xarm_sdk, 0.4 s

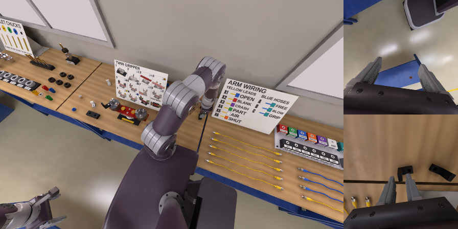R -82 -555 72, 0 0 -100, 22 -98 0, 26. L 397 195 182, 0 0 -100, -84 54 0, 89. Base. Head -69 61. Camera -37 -64 859, 17 -46 -87, -93 -36 0
right.set_servo_cartesian([-82.2, -554.9, 72.1, 180.0, -0.2, 12.6])
right.set_gripper_position(238)
left.set_servo_cartesian([396.8, 194.7, 182.5, -180.0, 0.1, -122.5])
left.set_gripper_position(808)
base.move(0.0, 0.0, 0.0)
head.move(-69.2, 60.6)

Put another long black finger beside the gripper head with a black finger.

right.set_servo_cartesian([-80.8, -554.1, 69.7, 180.0, -0.3, 12.6])
left.set_servo_cartesian([396.9, 194.8, 182.4, -180.0, 0.0, -122.5])
base.move(0.0, -0.1, 0.0)
